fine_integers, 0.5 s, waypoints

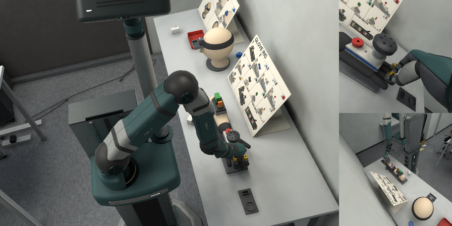R -22 453 120, -11 0 -99, 1 100 0, 2, tips 18 35 124, 16 58 126, 6 45 62. Base. Camera 687 193 1383, -63 2 -78, 19 97 -13
-2167,45281,11958,-185,-30312,-18,205,1802,3479,12416,1569,5828,12580,623,4540,6249,0,0,0

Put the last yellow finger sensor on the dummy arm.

-2088,45284,11804,-33,-30336,-428,0,1875,4718,12014,1769,4427,12080,620,4551,6253,27,0,5
